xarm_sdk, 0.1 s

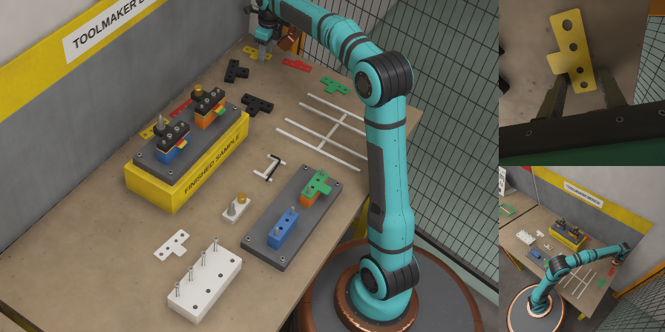R 682 -481 12, 0 0 -100, -4 -100 0, 44. Camera 147 1043 1292, 22 -62 -76, -91 -41 7
arm.set_servo_cartesian([682.1, -480.6, 12.1, -179.8, 0.0, -2.1])
arm.set_gripper_position(343)

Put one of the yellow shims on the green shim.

arm.set_servo_cartesian([682.0, -480.4, 10.6, -179.7, 0.0, -2.1])
arm.set_gripper_position(34)
